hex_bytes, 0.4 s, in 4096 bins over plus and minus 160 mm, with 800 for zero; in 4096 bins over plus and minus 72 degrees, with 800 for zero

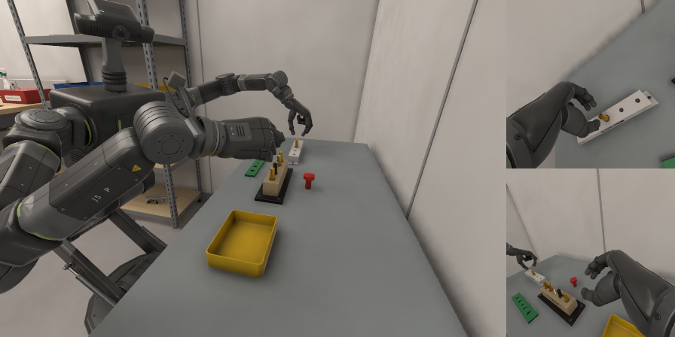R 16 158 483, 25 59 77, 94 -33 -5, 26, tips 15 26 124, 24 68 125, 7 67 125, -10 40 66, -21 40 60. L 190 256 960, 0 100 1, -96 0 27, 26, tips 15 -26 125, 24 -67 125, 6 -67 126, -10 -40 66, -22 -39 60. Base. Camera 351, 0 40 92, 100 0 0

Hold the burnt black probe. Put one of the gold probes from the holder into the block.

9F887FC959756C37FBBAA8008008008008008008008008008008008008008008007F6801803800800800BB5800800800800800800800800800800800800800800800800800800
